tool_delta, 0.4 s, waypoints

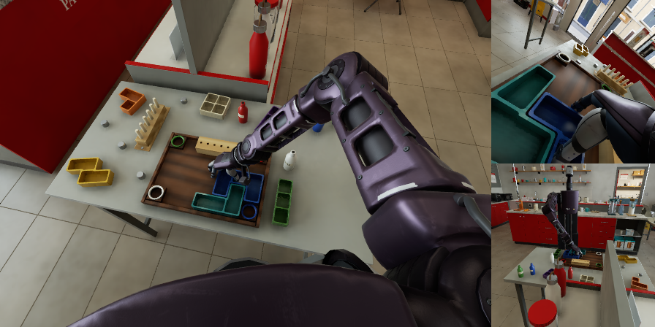R -65 661 313, 1 100 -9, -95 4 31, 78, tips 13 -7 104, 20 82 106, 5 86 105, -8 34 56, -18 33 50. Base. Camera 699, 0 88 48, 100 0 0

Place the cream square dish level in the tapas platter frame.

R486473427494503500500t500500500i500503499m499501500r500500501l500500501
